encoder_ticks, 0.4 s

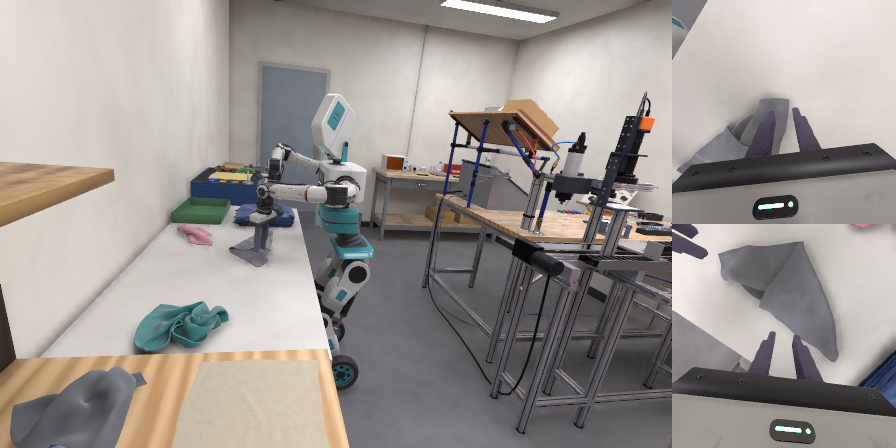R joints 110 6 -99 94 -71 74 60, 388 81 972, 2 14 -99, 43 -89 -12, 32. L joints 112 71 -115 109 97 -77 2, 436 348 909, 8 -9 -99, 55 83 -3, 32. Torso joints 335. Base. Camera 397 1733 1455, -19 -94 -29, -98 17 9
3295,2114,927,3120,1238,2892,2735,32,3323,2858,740,3286,3150,1169,2071,32,335,0,0,2048

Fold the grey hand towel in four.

3255,1982,886,3002,1224,2852,2904,32,3300,2861,740,3288,3138,1195,1980,32,335,0,0,2048
